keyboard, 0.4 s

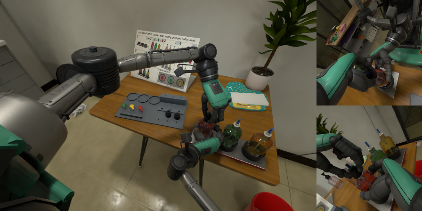R 169 465 334, 18 25 95, 98 0 -18, 55, tips 15 8 125, 23 77 126, 7 78 125, -10 43 55, -22 42 50. L 166 408 339, 1 100 -1, -38 1 93, 22, tips 16 -28 124, 24 -66 125, 6 -64 125, -10 -43 56, -22 -42 51. Base. Head 27 39. Camera 1304, -4 71 71, 100 5 0

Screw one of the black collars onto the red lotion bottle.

R> x15 L> d1 r1 s1 e17 x15
